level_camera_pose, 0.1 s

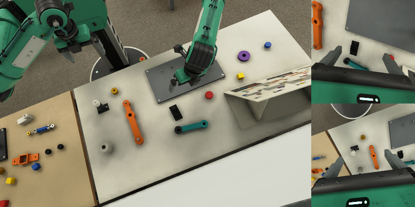R -340 572 414, 0 100 0, 97 0 23, 110. L 13 736 346, -25 97 -1, 87 23 44, 110. Camera 891, -13 93 34, 99 14 0
R415643354500600500597500523110 L503684336475597499587523544110

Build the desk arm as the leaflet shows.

L498685328484599500589515542110
